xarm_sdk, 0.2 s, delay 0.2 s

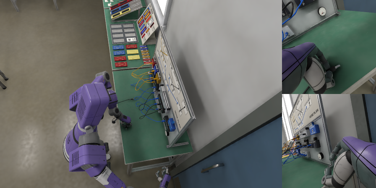R 475 -265 120, -10 86 -50, 80 37 47, 12, tips 18 28 106, 18 66 108, 6 43 74, -10 40 66. L 283 154 1, -2 -21 -98, -98 18 -2, 1, tips 18 -35 106, 19 -56 108, 6 -45 62, -11 -43 56. Base. Camera 167 -446 1576, 17 50 -85, 98 -19 8
right.set_servo_cartesian([475.3, -264.6, 119.6, 136.9, -46.7, 148.9])
right.set_gripper_position(105)
right.move_thumb(17.6, 28.0, 106.1)
right.move_index(17.7, 66.2, 107.8)
right.move_middle(6.5, 43.3, 73.8)
right.move_ring(-10.0, 39.9, 66.1)
left.set_servo_cartesian([283.0, 154.2, 1.2, -178.8, -11.9, -100.4])
left.set_gripper_position(7)
left.move_thumb(18.0, -34.9, 106.1)
left.move_index(18.6, -55.9, 107.9)
left.move_middle(6.1, -45.5, 62.3)
left.move_ring(-10.7, -43.2, 55.8)
base.move(0.0, 0.0, 0.0)

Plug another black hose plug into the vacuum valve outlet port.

right.set_servo_cartesian([475.0, -264.4, 119.6, 136.9, -46.7, 148.9])
right.set_gripper_position(106)
right.move_thumb(17.6, 27.9, 106.1)
right.move_middle(6.5, 43.2, 73.2)
right.move_ring(-10.0, 39.8, 65.5)
left.set_servo_cartesian([282.8, 146.9, -1.8, -178.7, -12.1, -100.6])
left.set_gripper_position(3)
left.move_thumb(18.6, -41.8, 102.3)
left.move_index(19.7, -49.8, 104.2)
left.move_middle(6.0, -45.4, 62.8)
left.move_ring(-10.3, -42.9, 56.3)
